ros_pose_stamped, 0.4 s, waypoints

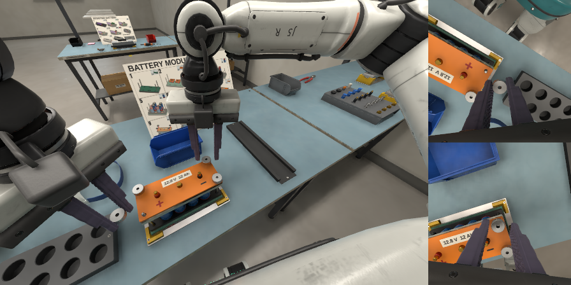R 384 -72 139, 0 0 -100, -24 -97 0, 37. L 282 120 151, -1 1 -100, -78 63 1, 24. Base. Camera 148 -23 426, 68 -20 -71, -28 -96 0
right_pose: {position: {x: 0.3844, y: -0.0724, z: 0.1392}, orientation: {x: 0.992, y: -0.122, z: -0.002, w: 0.002}}
right_gripper: {position: 0.0373}
left_pose: {position: {x: 0.2820, y: 0.1205, z: 0.1509}, orientation: {x: -0.431, y: 0.902, z: 0.007, w: 0.000}}
left_gripper: {position: 0.0235}
base: {forward: 0.0000, left: 0.0000, turn_left: 0.000}

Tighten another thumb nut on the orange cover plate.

right_pose: {position: {x: 0.3845, y: -0.0725, z: 0.1395}, orientation: {x: 0.992, y: -0.122, z: -0.002, w: 0.001}}
left_pose: {position: {x: 0.2882, y: 0.0897, z: 0.1392}, orientation: {x: -0.513, y: 0.858, z: 0.001, w: 0.001}}
left_gripper: {position: 0.0147}
base: {forward: -0.0001, left: 0.0000, turn_left: 0.000}
